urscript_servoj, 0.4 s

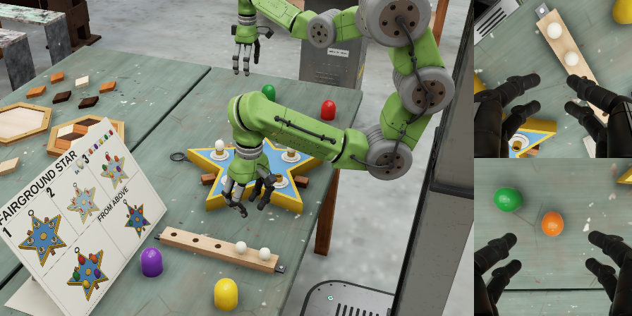R joints 22 19 32 54 131 133 19, 559 -388 176, 0 0 -100, 0 100 0, 82, tips 18 -49 147, 18 49 147, -18 49 147, -18 -49 147. L joints 17 -29 32 110 120 149 -24, 330 268 140, 1 -1 -100, 59 81 -1, 29, tips 18 23 147, 18 -23 147, -18 -23 147, -18 23 147. Torso joints 831. Base. Camera 29 1187 941, 28 -77 -57, -94 -34 0
servoj([0.3787, 0.3370, 0.5669, 0.9344, 2.2833, 2.3273, 0.3330]) # right
rq_move(90) # right
set_thumb([0.018, -0.049, 0.147]) # right
set_index([0.018, 0.049, 0.147]) # right
set_middle([-0.018, 0.049, 0.147]) # right
set_ring([-0.018, -0.049, 0.147]) # right
servoj([0.2950, -0.5055, 0.5588, 1.9260, 2.0897, 2.6062, -0.4147]) # left
rq_move(196) # left
set_thumb([0.018, 0.023, 0.147]) # left
set_index([0.018, -0.023, 0.147]) # left
set_middle([-0.018, -0.023, 0.147]) # left
set_ring([-0.018, 0.023, 0.147]) # left
set_torso([0.831])
set_base([0.000, 0.000, 0.0000])

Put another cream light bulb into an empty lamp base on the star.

servoj([0.3790, 0.3358, 0.5679, 0.9350, 2.2825, 2.3282, 0.3321]) # right
rq_move(89) # right
servoj([0.4259, -0.3419, 0.2763, 1.9130, 2.2831, 2.3337, 0.2047]) # left
rq_move(195) # left
set_index([0.018, -0.022, 0.147]) # left
set_base([0.000, 0.000, -0.0001])
